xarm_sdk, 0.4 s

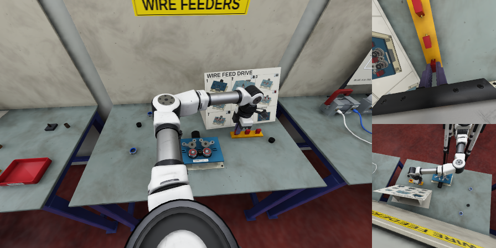R 710 -308 39, 1 0 -100, -100 0 -1, 11. Base. Head -4 47. Camera 250 -5 599, 68 -5 -73, -7 -100 0
arm.set_servo_cartesian([710.3, -307.7, 39.4, -179.7, 0.1, -89.8])
arm.set_gripper_position(85)
base.move(0.0, 0.0, 0.0)
head.move(-3.9, 46.7)

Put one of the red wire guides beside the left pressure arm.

arm.set_servo_cartesian([707.8, -295.3, 77.5, -179.7, 0.1, -89.9])
arm.set_gripper_position(0)
